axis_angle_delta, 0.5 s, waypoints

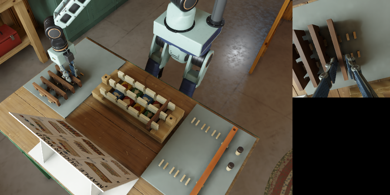R 527 -264 56, 0 1 -100, -100 0 0, 26. Base. Camera 935 483 999, -46 -34 -82, -61 79 1

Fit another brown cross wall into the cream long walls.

gripper: 0.6
